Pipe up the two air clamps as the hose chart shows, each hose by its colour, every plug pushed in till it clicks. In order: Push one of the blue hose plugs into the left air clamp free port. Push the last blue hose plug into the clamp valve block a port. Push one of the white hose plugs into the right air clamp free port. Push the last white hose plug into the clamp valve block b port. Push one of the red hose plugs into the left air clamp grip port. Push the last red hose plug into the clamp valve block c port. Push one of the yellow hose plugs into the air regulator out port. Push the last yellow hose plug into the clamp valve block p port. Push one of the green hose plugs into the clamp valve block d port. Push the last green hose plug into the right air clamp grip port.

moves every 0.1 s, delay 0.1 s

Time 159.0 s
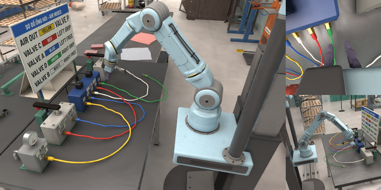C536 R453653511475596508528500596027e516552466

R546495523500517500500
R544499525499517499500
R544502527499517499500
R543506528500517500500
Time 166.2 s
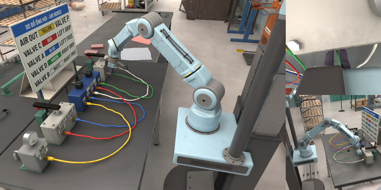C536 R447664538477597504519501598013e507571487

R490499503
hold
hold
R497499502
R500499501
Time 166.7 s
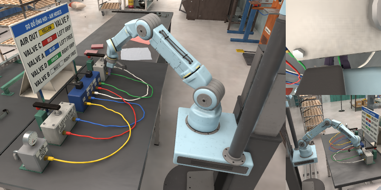C536 R446664538477597504519501598013e507572487

R501499500
hold
hold
R500498501
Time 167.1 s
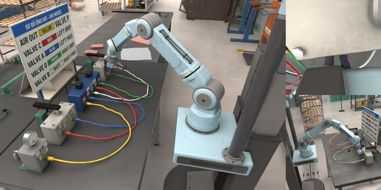C536 R446664538476597504519500598013e507571487

R500498501500500500515
R499498501500500500514
hold
hold
hold
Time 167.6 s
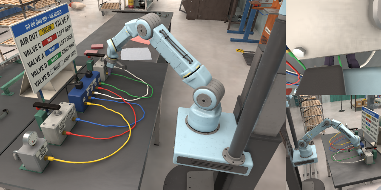C536 R446664538477597504519501598027e507571487

hold
R502493500
R505485497
R514472493
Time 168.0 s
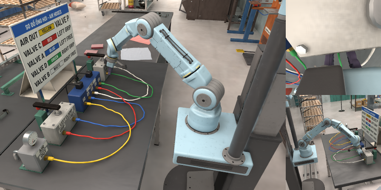C536 R447661538476597504519500598027e508569486

R521464487500500499540
R527460483499500497540
R529460479499500495540
R532462475499500495533
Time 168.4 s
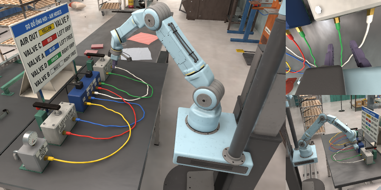C536 R458644531480598504519500598052e518556477

R532465472499500495500
R533467471499500495500
R533468468499500495500
R532472469498500495500
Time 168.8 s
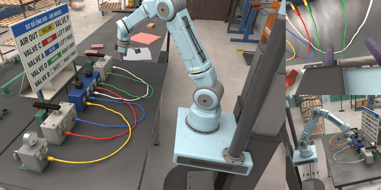C536 R472629519486599503519499598072e532543465

R529476472498500495500
R522482480
R514488487
R506495494
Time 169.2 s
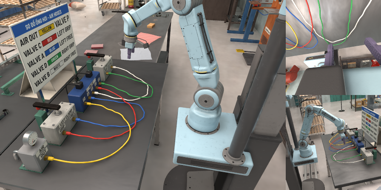C536 R482621510490599502520500598072e542537458

hold
hold
hold
hold
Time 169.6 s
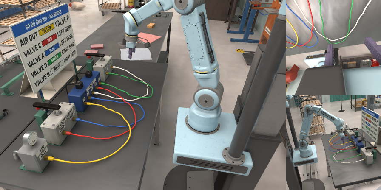C536 R483621509490599502519500598072e543537458

hold
hold
hold
hold
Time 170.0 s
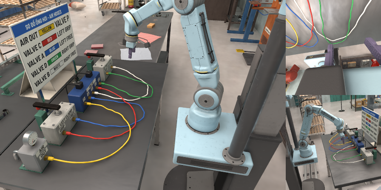C536 R483621509490600502519500598072e543537458

hold
hold
hold
hold
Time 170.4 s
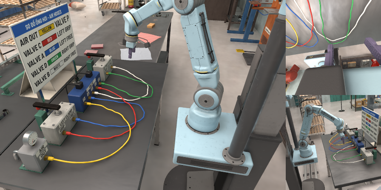C536 R483621509490600502519500598072e543537458

done
